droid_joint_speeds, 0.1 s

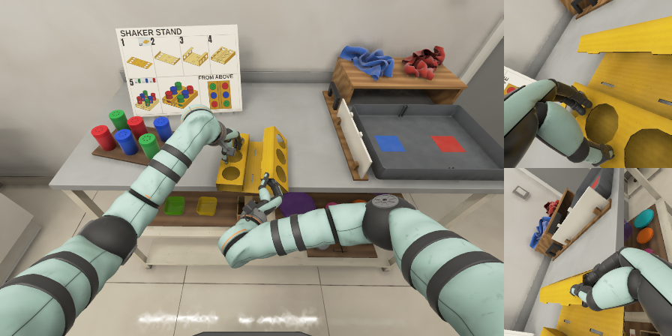R joints 67 15 -94 87 50 -149 -70, 523 -39 885, 98 16 10, 18 -91 -38, 0, tips 22 37 102, 17 45 105, 4 33 100. L joints 54 13 -21 70 51 -84 30, 629 60 868, 0 0 -100, -89 45 0, 55, tips 12 -7 104, 18 -75 105, 4 -74 105. Torso joints 246. Base. Head 0 42. Camera 138 0 1369, 66 0 -76, 0 -100 0

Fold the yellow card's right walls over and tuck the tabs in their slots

[0.03, -0.36, -0.27, -0.59, 0.14, -0.27, -0.61, 1.00, 0.000, 0.000, 0.000, 0.000, 0.000, 0.000, 0.000, 0.000, 0.000, 0.00, 0.00, 0.00, 0.00, 0.00, 0.00, 0.00, 0.28, 0.000, 0.000, 0.000, 0.000, 0.000, 0.000, 0.000, 0.000, 0.000, 0.000, 0.000, 0.000, 0.00, 0.00, 0.00]
